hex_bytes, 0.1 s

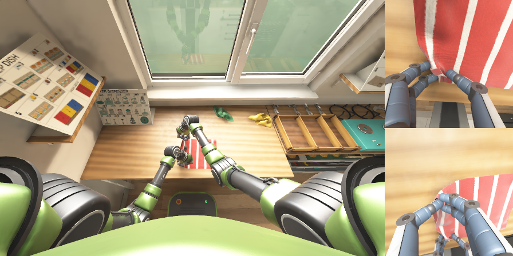R -47 861 443, 13 99 0, 99 -13 -1, 0, tips 0 -18 142, 12 -9 142, -12 -8 142. L -42 912 266, -1 100 0, 100 1 -1, 21, tips 0 3 145, 12 -42 147, -12 -28 147. Base. Head 0 58. Camera 1709, 0 85 53, 100 0 0

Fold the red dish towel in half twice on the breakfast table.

800800800800800800FFF8008008008008008008008008007FE8147FA800800800E24800800800800814800800813800800800800800800
